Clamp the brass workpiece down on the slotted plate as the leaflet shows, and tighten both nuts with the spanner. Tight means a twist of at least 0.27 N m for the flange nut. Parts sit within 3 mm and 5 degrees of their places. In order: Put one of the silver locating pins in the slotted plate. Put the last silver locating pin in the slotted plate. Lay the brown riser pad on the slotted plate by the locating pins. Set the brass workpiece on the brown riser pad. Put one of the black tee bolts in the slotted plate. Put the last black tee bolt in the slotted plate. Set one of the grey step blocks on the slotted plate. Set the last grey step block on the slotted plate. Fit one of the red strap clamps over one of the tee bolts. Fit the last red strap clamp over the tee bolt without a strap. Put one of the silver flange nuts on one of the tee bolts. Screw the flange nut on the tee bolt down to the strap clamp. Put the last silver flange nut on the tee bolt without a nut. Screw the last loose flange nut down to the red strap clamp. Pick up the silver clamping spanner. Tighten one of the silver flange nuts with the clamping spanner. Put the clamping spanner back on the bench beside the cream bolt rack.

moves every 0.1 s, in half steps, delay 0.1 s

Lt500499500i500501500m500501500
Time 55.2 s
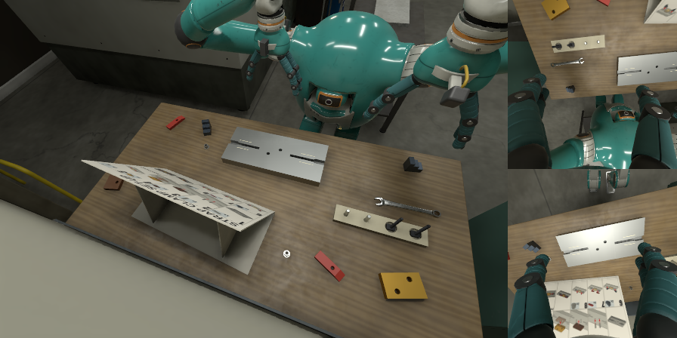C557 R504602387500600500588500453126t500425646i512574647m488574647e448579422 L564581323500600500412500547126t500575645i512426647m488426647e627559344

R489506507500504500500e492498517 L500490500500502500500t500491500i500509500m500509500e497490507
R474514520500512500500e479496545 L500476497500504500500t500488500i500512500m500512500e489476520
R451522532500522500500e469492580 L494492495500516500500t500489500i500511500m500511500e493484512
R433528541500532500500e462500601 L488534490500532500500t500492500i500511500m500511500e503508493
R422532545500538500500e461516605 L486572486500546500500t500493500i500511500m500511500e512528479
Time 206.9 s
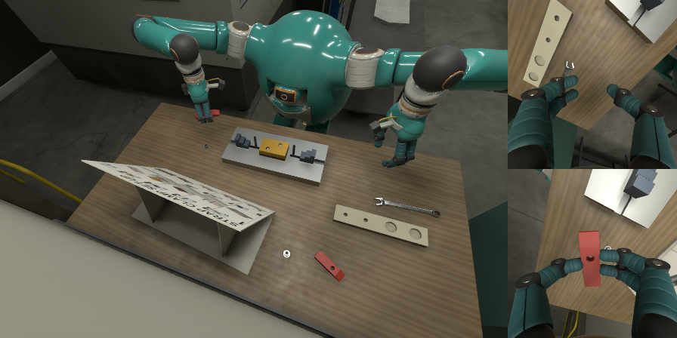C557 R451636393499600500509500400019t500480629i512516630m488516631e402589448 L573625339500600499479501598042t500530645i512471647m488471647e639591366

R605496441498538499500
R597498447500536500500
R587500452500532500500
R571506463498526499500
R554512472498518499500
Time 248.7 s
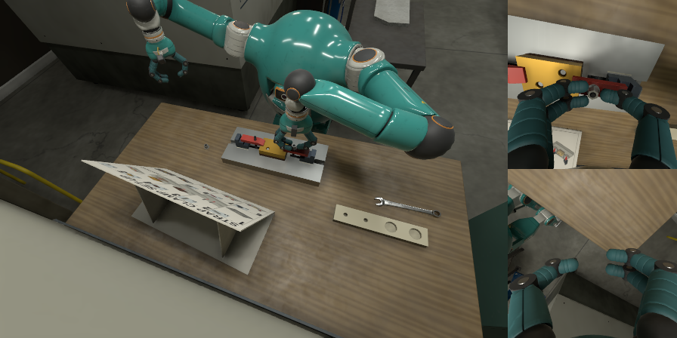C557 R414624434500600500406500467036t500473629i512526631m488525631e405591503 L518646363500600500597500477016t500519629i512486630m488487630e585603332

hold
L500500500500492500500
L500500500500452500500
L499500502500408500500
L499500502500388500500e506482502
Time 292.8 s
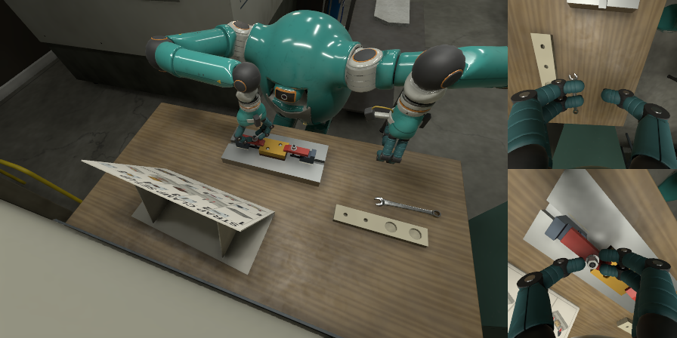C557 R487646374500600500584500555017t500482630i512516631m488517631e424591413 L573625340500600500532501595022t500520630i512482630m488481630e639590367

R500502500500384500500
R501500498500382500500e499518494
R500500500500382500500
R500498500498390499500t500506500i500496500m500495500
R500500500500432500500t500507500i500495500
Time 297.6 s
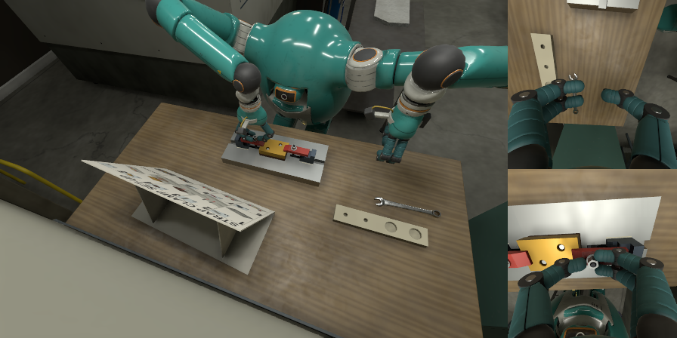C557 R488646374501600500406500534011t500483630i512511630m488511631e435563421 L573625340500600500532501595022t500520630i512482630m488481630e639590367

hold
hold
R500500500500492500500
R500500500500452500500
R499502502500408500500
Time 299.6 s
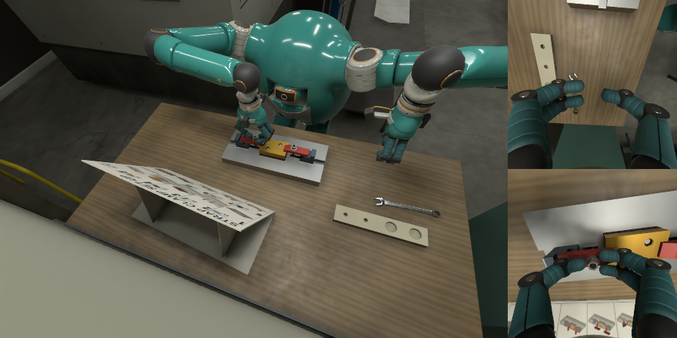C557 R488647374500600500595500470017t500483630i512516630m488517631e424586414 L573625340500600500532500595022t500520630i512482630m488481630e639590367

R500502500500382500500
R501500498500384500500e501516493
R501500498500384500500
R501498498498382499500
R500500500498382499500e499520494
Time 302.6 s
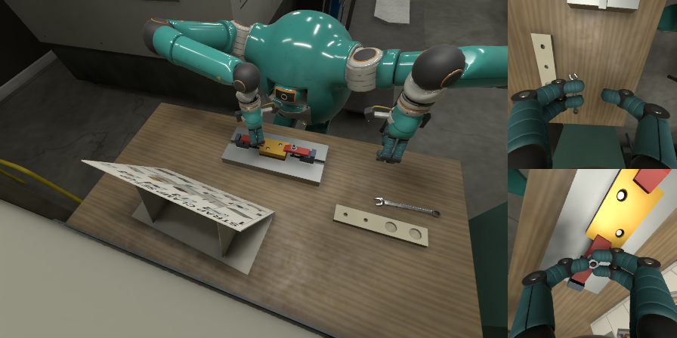C557 R488647374500600500514500401002t500488629i512508631m488507630e426579416 L573625340500600500532501595022t500520630i512482630m488481630e639590367

R500502500500618500500
R500502500500618500500
R500502500500618500500e515470510
R500502500500618500500
R500502500500618500500
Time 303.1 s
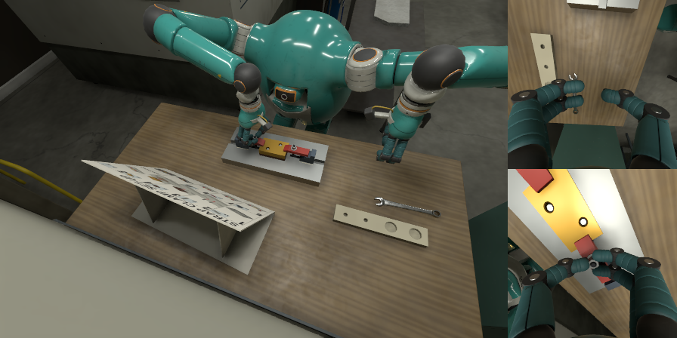C557 R488647374500600500418500442002t500488629i512508630m488507630e430571419 L573625340500600500532501595022t500520630i512482630m488481630e639590367

R500502500500618500500e521468509
R500502500500610500500
R500502500500568500500
R502502501500524500500
R500500500500504500500
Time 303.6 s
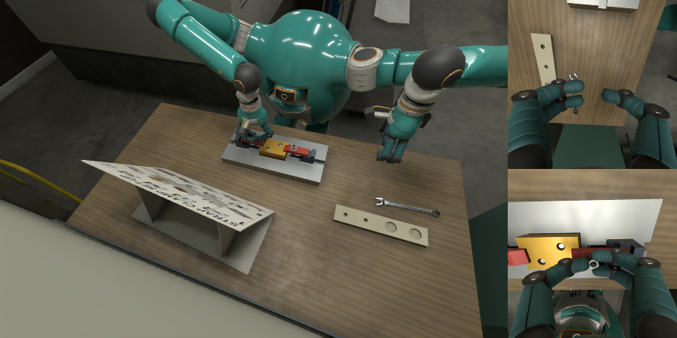C557 R488647374500600500406500533002t500488629i512508630m488507630e434564421 L573625340500600500532501595022t500520630i512482630m488481630e639589368

hold
Ri500497498m500498499
Rt500501500i500499500m500499500
Rt500499500i500501500m500501500
Rt500498500i500502500m500502500
Rt500496500i500503500m500504500
R500502500t500495500i500505500m500505500
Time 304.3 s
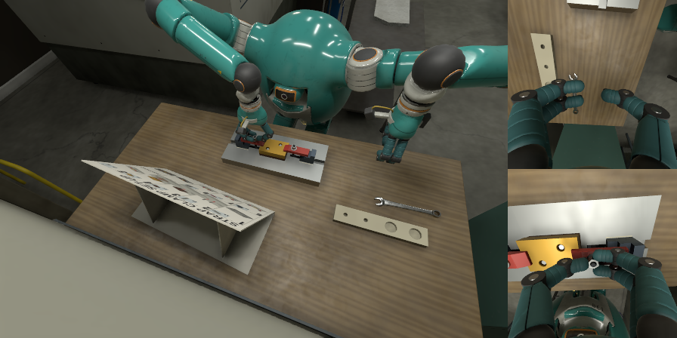C557 R488647374500600500406500534005t500487629i512509631m488508630e434564421 L573625340500600500532501595022t500520630i512482630m488481630e639590368

Rt500494500i500508500m500509500
Rt500498500i500508500m500506500
Ri500507500
Rt500501500i500502500
R500500500500492500500i500499500
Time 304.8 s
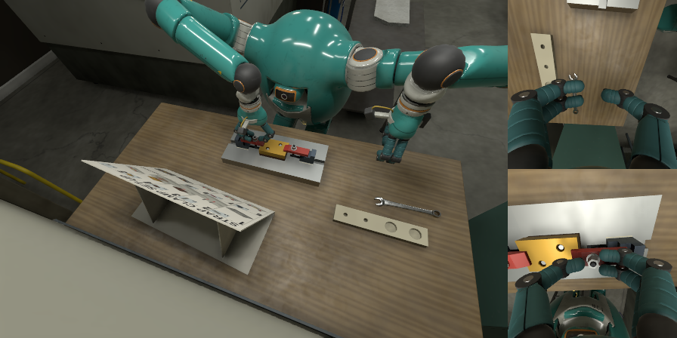C557 R488647374500600500406500534018t500482629i512518630m488516630e434564421 L573625340500600500532501595022t500520630i512482630m488481630e639590368

R500500500500452500500
R500498500500408500500e485522493
R500500500500388500500
R500500500500384500500
R499500502500382500500e483528492
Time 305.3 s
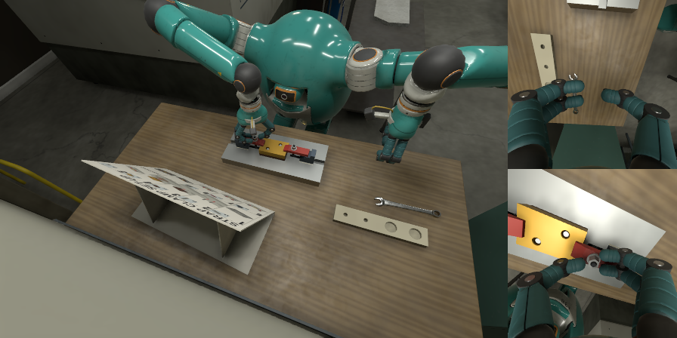C557 R488647374500600500402500479017t500482629i512517630m488516630e432568419 L573625340500600500532501595022t500520630i512482630m488481630e639590368

R497500500500382500500
R500500500500382500500
R500500500500384500500e488530490
R500500500500384500500
R500502500500382500500e492526491
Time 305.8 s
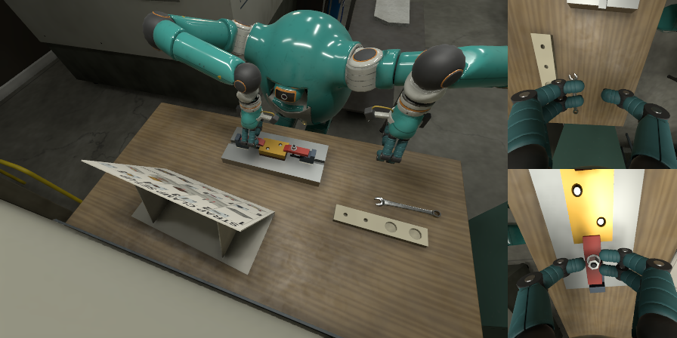C557 R488647374500600500473500404017t500482629i512517630m488516630e427577417 L573625340500600500532501595022t500520630i512482630m488481630e639590368

R500502500500382500500
R500500500500382500500e493524492
R498500499500382500500
R498500499500384500500e493526492
R498500499500384500500
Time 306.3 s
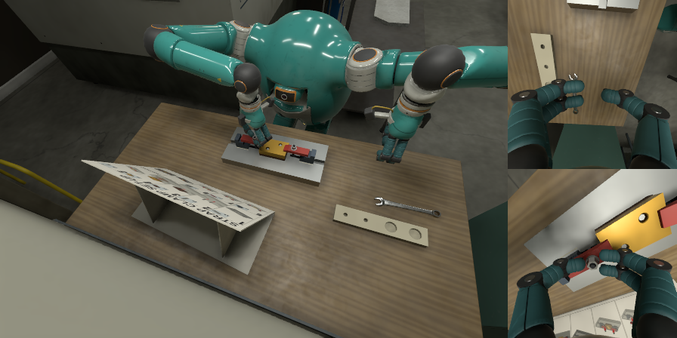C557 R488647374500600500574500432017t500482629i512517630m488516630e425584415 L573625340500600500532501595022t500520630i512482630m488481630e639590367

R500500500500382500500e497518495
R500500500500382500500
R500500500500382500500
R501500498500382500500e499522492
R501502498500382500500
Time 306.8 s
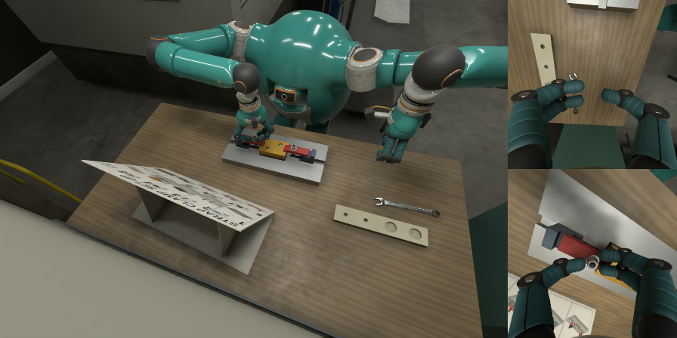C557 R487647374500600500594500534017t500482629i512517630m488516630e423590413 L573625340500600500532501595022t500520630i512482630m488481630e639590367

R501500498500382500500
R500500500500384500500e501520493
R502500501500384500500
R502500501498390499500t500504500i500496500m500496500
R500500500500430500500t500505500m500495500e500510497
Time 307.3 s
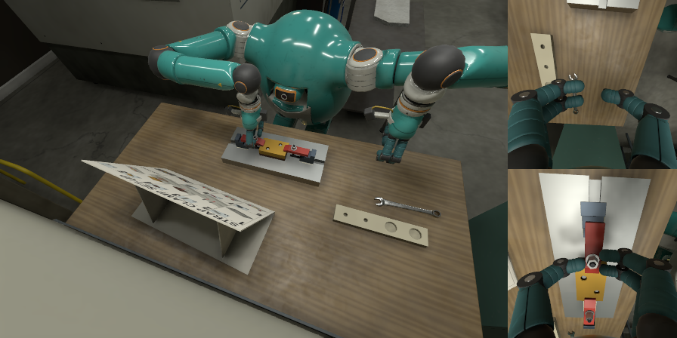C557 R488647374500600500514500599017t500482629i512517630m488516630e423596411 L573625340500600500532501595022t500520630i512482630m488481630e639590368

R500500500500474500500i500496500
Rt500504500i500496500m500495500
Rt500498500i500496500m500495500
Rt500498500i500496500m500495500
R499500502500508500500i500501500m500495500
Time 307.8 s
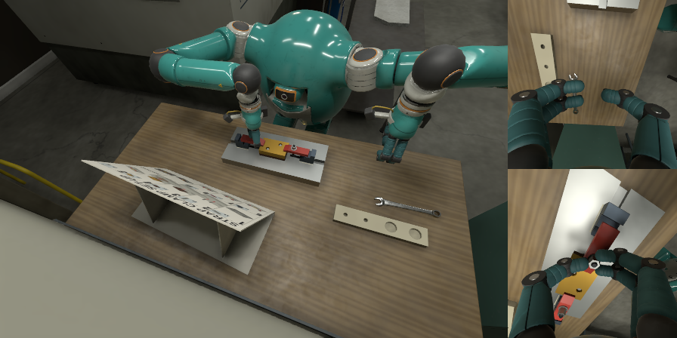C557 R488647374500600500483500598007t500487630i512511630m488510630e423598411 L573625340500600500532501595022t500520630i512482630m488481630e639590368

R499500502500548500500t500501499i500501500m500500499
R500502500500592500500t500504498i500499499m500500499e499484504
R500500500500614500500t500506498i500496499m500499499
R500498500502618501500t500506498i500496499m500497499e503476505
R499500502502616501500
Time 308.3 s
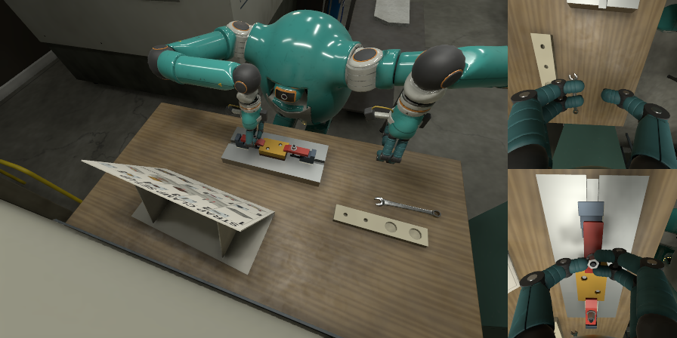C557 R488647374500600500538500592006t500486629i512510630m488508630e423595412 L573625340500600500532500595022t500520630i512482630m488481630e639590368

R500500503500616500500t500506497i500496498m500496498e501476508
R500500503500618500500
R500500503500618500500
R502500501500616500500e504474508
R502500501500616500500
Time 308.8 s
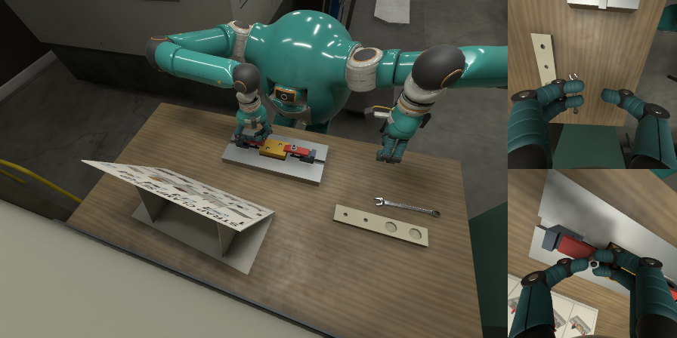C557 R487647374500600500600500509004t500487630i512509630m488507630e424589413 L573625340500600500532501595022t500520630i512482630m488481630e639590367

R502500501500618500500
R503498500501618498500e507474508
R503500500500616500500
R503500500500616500500
R502500501500618500500e509474508
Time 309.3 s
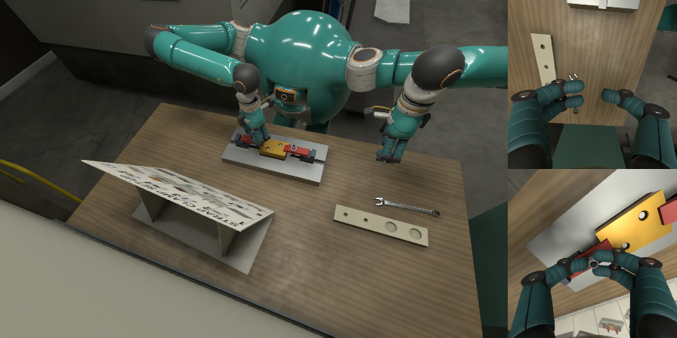C557 R487647374500600500555500416004t500487630i512509630m488507630e425582415 L573625340500600500532501595022t500520630i512482630m488481630e639590367

R501500498500618500500
R501500498500618500500e515470507
R500500500500616500500
R500500500500616500500
R498500499500618500500e515470510
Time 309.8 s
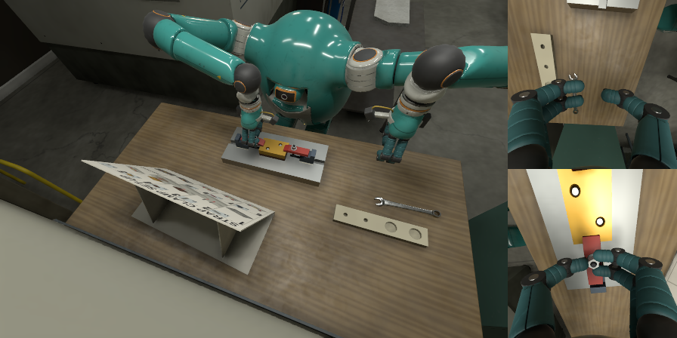C557 R488647374500600500452500413004t500487630i512509630m488507630e428575417 L573625340500600500532501595022t500520630i512482630m488481630e639590367

R501500498500618500500
R501500498500616500500
R500500500502616501500e521468509
R497502500502610501500
R500500500500570500500
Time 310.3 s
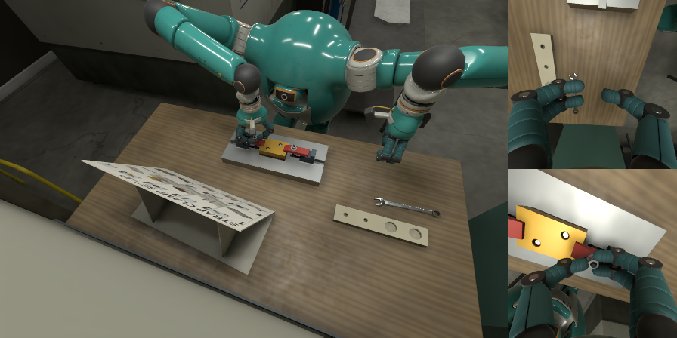C557 R488647374500600500400500502004t500487630i512509630m488507630e433567420 L573625340500600500532501595022t500520630i512482630m488481630e639590367

hold
Rt500505497i500497499m500497499
Rt500504497i500498499
Rt500503498m500498500
Rt500501500i500499500m500499500
Rt500499500i500501500m500501500
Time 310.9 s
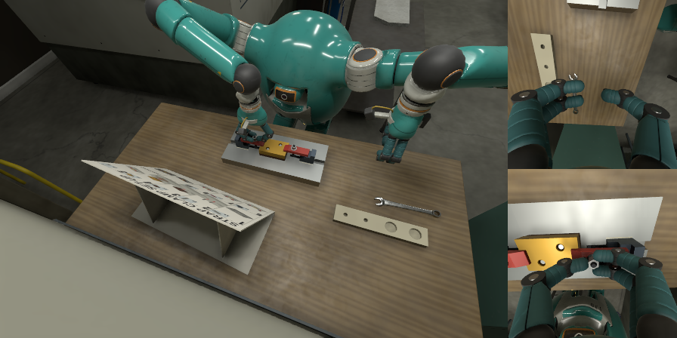C557 R488647374501600500405500532004t500487630i512509630m488507630e434565421 L573625340500600500532501595022t500520630i512482630m488481630e639590367

Rt500498500i500502500m500503500
Rt500496500i500504500m500504500
Rt500495500i500505500m500505500
Rt500497499i500505500m500507500
hold
hold
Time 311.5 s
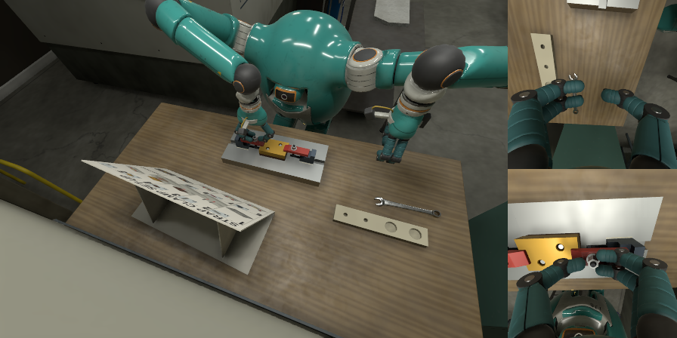C557 R488647374501600500405500532014t500482630i512514630m488513630e434565421 L573625340500600500532501595022t500520630i512482630m488481630e639590367

Rt500501500
R500500500500492500500i500501500
R500500500500452500500
R500500500500410500500e485520493
R499502502500388500500
